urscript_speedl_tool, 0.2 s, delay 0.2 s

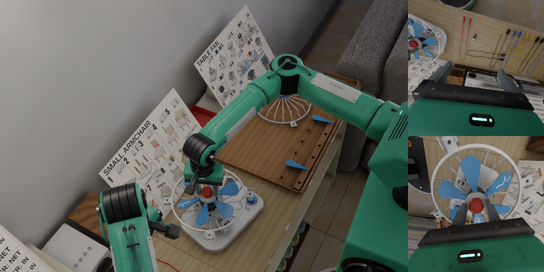R -104 1114 712, 0 100 0, -98 0 20, 44. L -223 894 420, 0 100 0, -48 0 -88, 110. Base. Camera 1322, -8 76 64, 99 10 0

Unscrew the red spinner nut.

speedl(in_tool([0.000, 0.000, 0.000, 0.00, -0.01, 1.91]), a=5) # right
rq_move(154) # right
speedl(in_tool([0.000, 0.000, 0.000, 0.00, 0.00, 0.00]), a=5) # left
rq_move(0) # left
set_base([0.000, 0.000, 0.00])
